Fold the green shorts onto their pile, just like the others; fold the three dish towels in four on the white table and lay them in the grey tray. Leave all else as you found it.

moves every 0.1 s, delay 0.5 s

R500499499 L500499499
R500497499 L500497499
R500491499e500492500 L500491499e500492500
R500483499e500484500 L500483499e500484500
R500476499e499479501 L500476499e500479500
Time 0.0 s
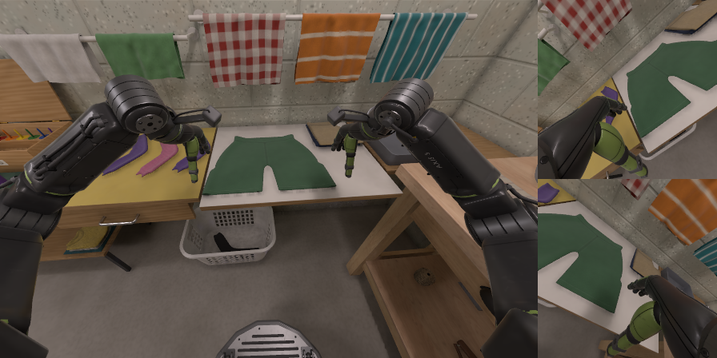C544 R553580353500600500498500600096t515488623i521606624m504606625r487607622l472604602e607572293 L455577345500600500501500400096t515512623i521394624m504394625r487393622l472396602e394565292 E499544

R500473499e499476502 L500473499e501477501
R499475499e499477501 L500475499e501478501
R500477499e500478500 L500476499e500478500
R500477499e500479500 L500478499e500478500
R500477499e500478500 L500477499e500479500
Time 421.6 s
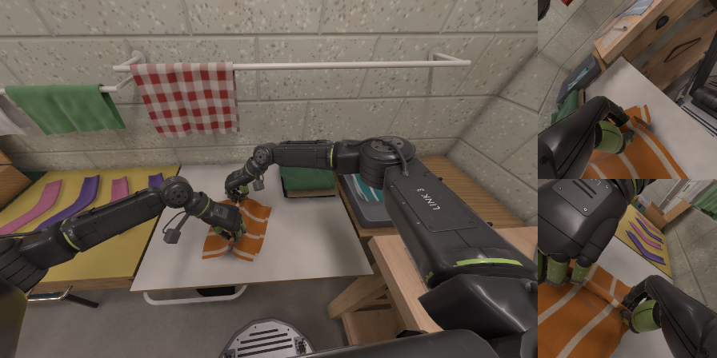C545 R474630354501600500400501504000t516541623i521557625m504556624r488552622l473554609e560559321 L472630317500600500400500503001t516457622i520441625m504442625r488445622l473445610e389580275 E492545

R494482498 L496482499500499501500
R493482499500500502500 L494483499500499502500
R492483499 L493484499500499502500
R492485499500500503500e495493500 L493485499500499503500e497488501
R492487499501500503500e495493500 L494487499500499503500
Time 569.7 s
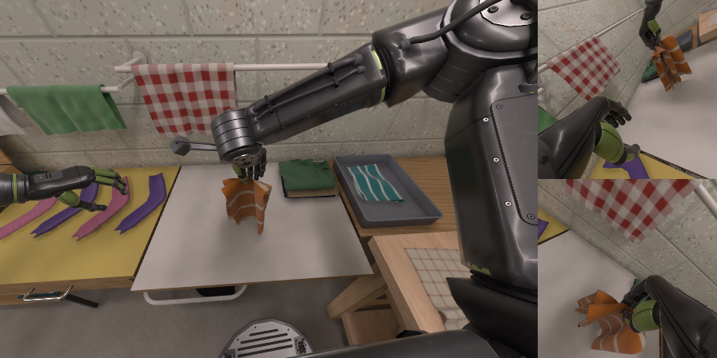C545 R485587336501600500500500600000t514543622i522559626m504558626r487553622l473554609e557509308 L398594326523594524433534433045t515483624i521423626m504423626r487422621l472420610e367556225 E492545

R501512466500493500500i500485494e492497498
R501523495m501492497r500498499
R501533528e501532521
R501540545e505543525
R502542547
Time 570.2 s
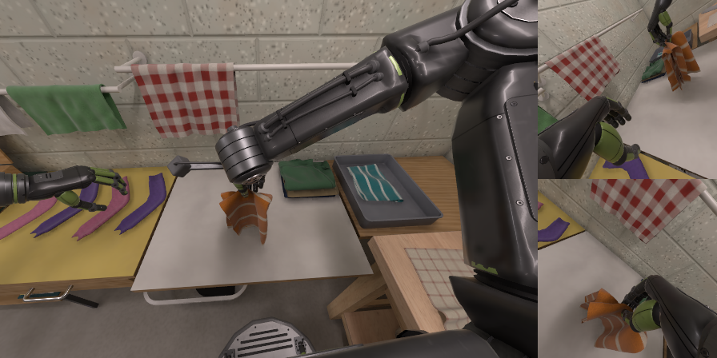C545 R486588326499600500489500599000t513543622i520559626m504558625r487553622l473554609e559508307 L398594326523594524433534433045t515483624i521423626m504423626r487422621l472420610e367556225 E492545

R502540544
R501535540
R501533537501501501500e500539512
R501532535501503501500e500539510
R501529533501505500500e498541508
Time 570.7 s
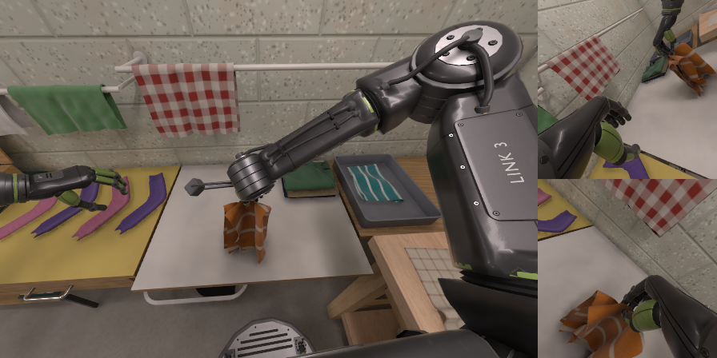C545 R485602329500600499483501598000t514543623i522558626m504558626r488552622l473554609e558518313 L398594326523594524434534433045t515483624i521423626m504423626r487422621l472420610e367556226 E492545

R501525530501505500500e497535505 L502499500
R501522527501505501500e498533503
R501519523501504501500e496529502
R501515519500505500500l500499500e492521502
R501512516501505500500
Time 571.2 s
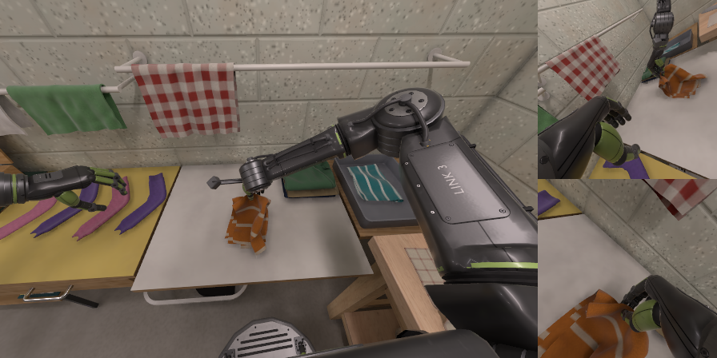C545 R485624352499600499486501599000t514543623i522558626m504558626r488552622l473554609e558538320 L398594326523594524433534433045t515483624i521423626m504423626r487422621l472420610e367556225 E492545

R501509512501505500500
R501505510501504500500
R501502505500503500500
R501500501
hold
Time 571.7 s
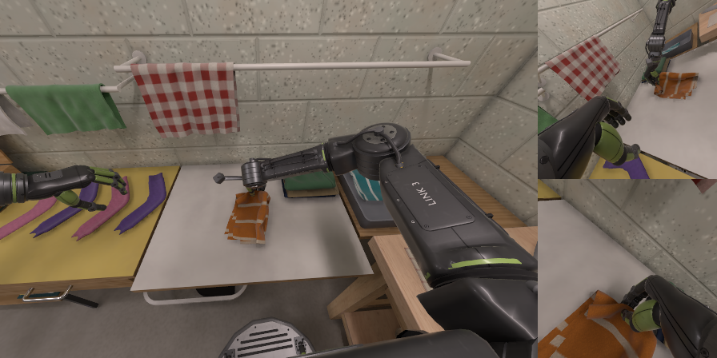C545 R485634365500600499494501600000t514543623i522558626m504558626r488552622l473554609e555553321 L398594326523594524433534433045t515483624i521423626m504423626r487422621l472420610e367556225 E492545

R501498499501500501500
hold
hold
hold
hold
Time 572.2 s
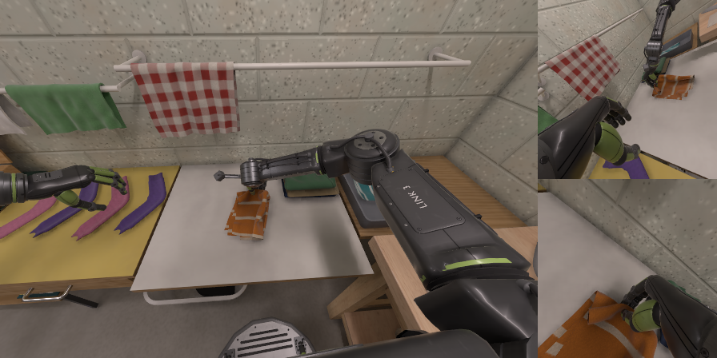C545 R486637369500600499500501600000t514543623i522558626m504558626r488552622l473553609e553556321 L398594326523594524433534433045t515483624i521423626m504423626r487422621l472420610e367556225 E492545

hold
Rt503515494i499489496m501494497r500502500l499503500
Rt502501499i499497498m500500498r500507500l500505500
Rt501489501i499504499m500505499r500511500l500508500
Rt501486502i500506500m500506500r500508500
Rt501486502i500507501r500506500l500507500
Rt500494501i500503501l500506500
hold
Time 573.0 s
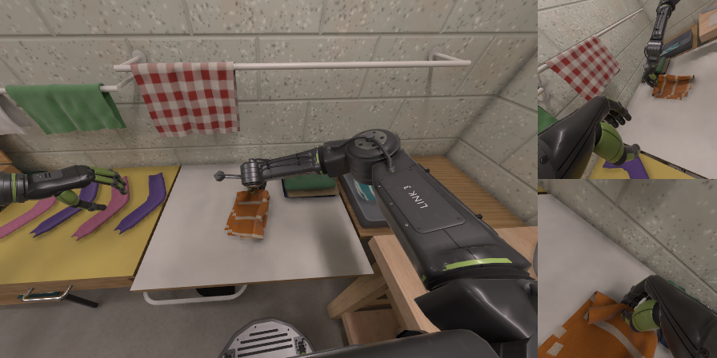C545 R486637369499600500500500600000t514543623i522558626m504559626r487554622l472555609e553556321 L398594326523594524433534433045t515483624i521423626m504423626r487422621l472420610e367556225 E492545

Rt500498500i500502500m500502500r500503500l500505500
Rt500495500i500506500m500506500r500506500l500507500
R501498499t500498500i500502500m500502500r500503500l500503500
R501497499500500499500t500496500i500504500m500504500r500504500l500504500 L505500499
R501495499 L510502499499500500500
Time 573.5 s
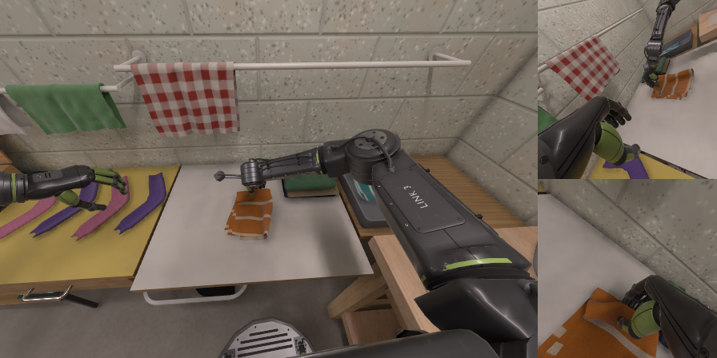C545 R486637369499600500500500600021t515529625i521565626m504565625r487564622l473564609e553556321 L398594326523594524433534433045t515483624i521423626m504423626r487422621l472420610e367556225 E492545

R501491499t500495500i500504500m500504500r500504500l500504500 L513504500498500501500
R501486498t500498500m500502500r500502500l500502500 L515505500498500502500m500500499
R501481497501500500500t500497500i500503500m500503500r500503500l500503500 L516506500498500502500
R501476496 L516506500498500502500i500501500m500501500r500501500l500501500
R501474495502500500500t500498500r500502500e501483500 L517507501498500502500
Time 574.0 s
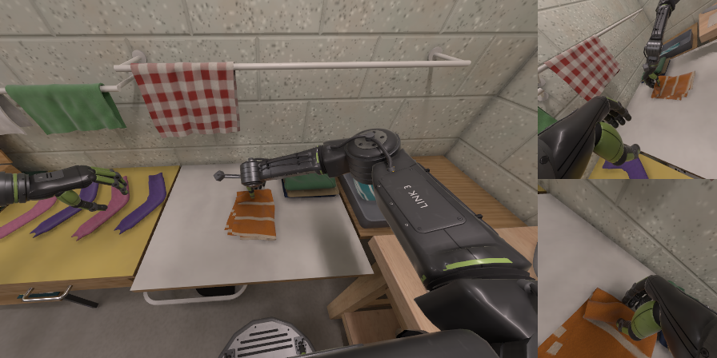C545 R486636369500600500500500600030t515525625i521569626m504569625r487570622l473572609e553556321 L399594326523594524434534433045t515483624i521423626m504423626r487422621l472420610e367556225 E492545

R501475493502500500500 L518508501499500502500t500499500m500501500r500502500
R501481492502500500500 L518509502499500502500i500501500r500501500
R501489491 L518510501498500502500m500501500r500501500l500501500
R501493489501500500500 L519509501498500502500t500499500
R502494486501500500500 L519509500i500501500
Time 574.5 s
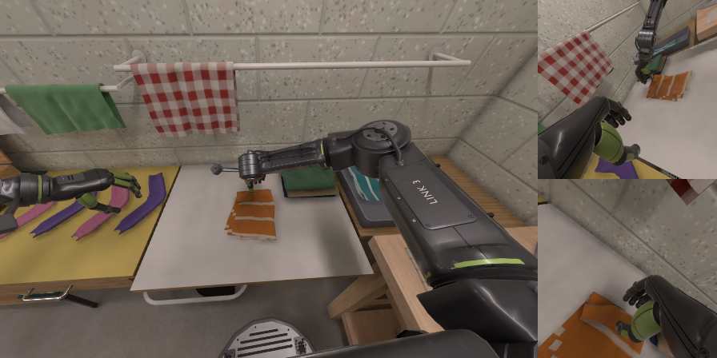C545 R485627368500600501500499600038t515520625i521574626m504574626r487574622l473576610e554552321 L406598326521596520433529432045t515483624i521423626m504423625r487423621l472421610e367557227 E492545

R502495483501500500500 L519510500499500502500
R502495480501500500500 L519510499499500502500r500501500l500501500
R502496478501500500500e500494499 L519509499499500501500t500499500m500501500
R502496476501500500500e499493499 L518510499498500501500
R502497473501500500500e499495499 L518509500499500502500
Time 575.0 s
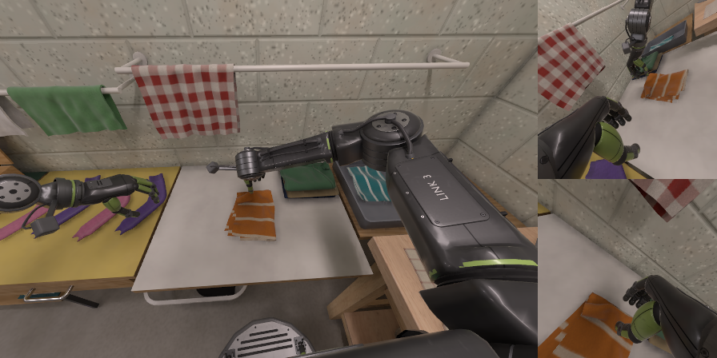C545 R485621363500600505500495600039t515520625i521574626m504574626r487575622l473576610e556547321 L415605327517597517432524431043t515482624i521424626m504425625r487424621l472422610e367560232 E492545

R502497473 L518508500499500502500
R502499472 L517509499
R502497472501500500500 L516508499e502501509
R502498472 L515508499500500501500
R502499473 L514507500
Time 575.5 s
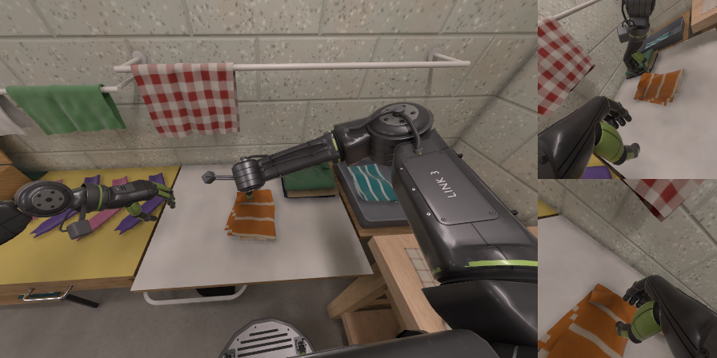C545 R486619352500600507500493600039t515520625i521574626m504574626r487575622l473576610e557544321 L425610327515598514431521431041t515481624i521425626m504425625r487425621l472423610e368563236 E492545

R502500474 L513508499499500501500
R502499476e494499500 L512506499
R502499484e493497499 L508503499
Re498499500
L501499499
